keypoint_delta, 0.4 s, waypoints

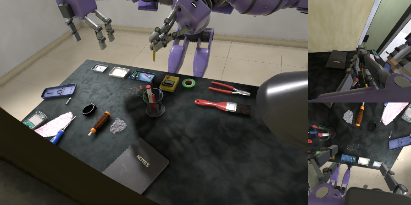R -266 304 608, 0 100 0, -91 0 40, 128. L -23 263 477, -79 32 -52, -61 -53 60, 7. Camera 592, -9 73 67, 99 12 0

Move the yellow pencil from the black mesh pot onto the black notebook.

R500500500500500500500500500 L455509466551530448566541469
